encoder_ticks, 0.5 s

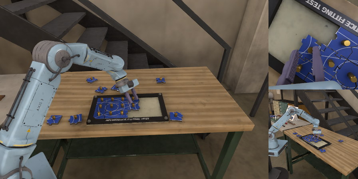R joints -21 39 -6 85 -54 78 -83, 617 63 59, 4 -55 -83, -100 -5 -2, 30. Torso joints 450. Base. Camera 178 -485 594, 54 63 -56, 75 -66 -3
1810,2495,1979,3020,1434,2940,1104,30,450,0,0,2048

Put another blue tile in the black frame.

1786,2517,2021,2919,1514,3038,1109,30,450,0,0,2048
